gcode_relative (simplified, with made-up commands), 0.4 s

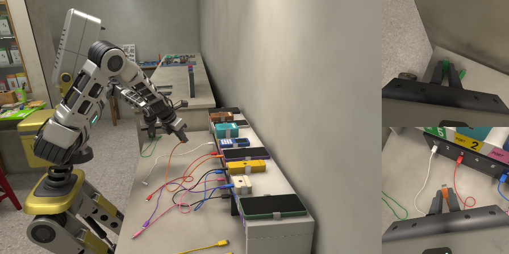R 435 72 139, 40 29 -87, 58 -82 0, 15. L 278 438 17, -6 49 -87, 99 12 0, 15. Base. Camera 393 -988 610, 7 93 -37, 99 -10 -6

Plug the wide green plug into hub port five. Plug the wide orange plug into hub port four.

T1 G91 G1 X38.4 Y-18.9 Z-15.9 A-0.4 B0.3 C-16.3 S0.0
T2 G91 G1 X0.0 Y0.0 Z0.0 A0.0 B0.0 C0.0 S0.0
